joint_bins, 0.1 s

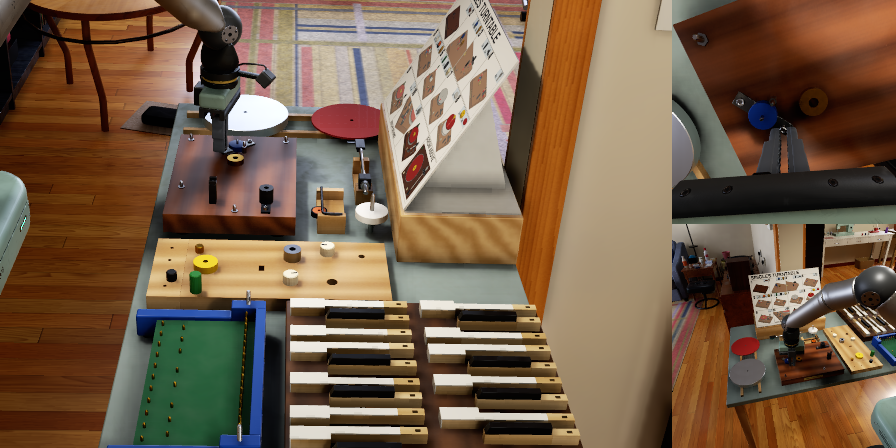R joints -61 47 -21 90 21 47 44, 430 422 825, -1 0 -100, -21 -98 0, 7. Torso joints 485. Base. Camera 542 -1275 1673, 5 86 -51, 100 -4 5

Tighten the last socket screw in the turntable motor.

128 128 128 128 128 128 128 0 128 128 128 128
